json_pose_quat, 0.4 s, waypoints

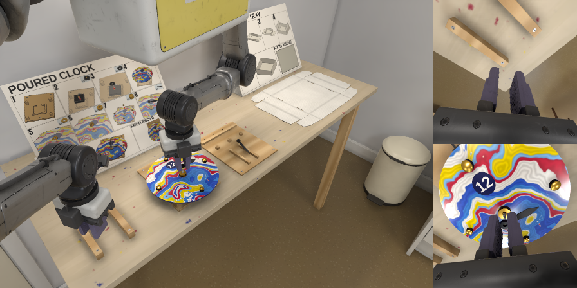R 6 -2 75, 0 0 -100, -58 -81 0, 12. L 19 271 95, 0 0 -100, -96 -29 0, 20. Base. Camera -399 448 624, 43 -65 -63, -83 -56 1
{"right": {"position": [0.006, -0.002, 0.075], "rotation": [0.002, 0.952, -0.305, 0.000], "gripper": 0.012}, "left": {"position": [0.019, 0.271, 0.095], "rotation": [0.000, 0.804, -0.594, 0.000], "gripper": 0.020}, "base": [0.000, 0.000, 0.000]}

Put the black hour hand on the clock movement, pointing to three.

{"right": {"position": [0.005, -0.001, 0.069], "gripper": 0.000}}
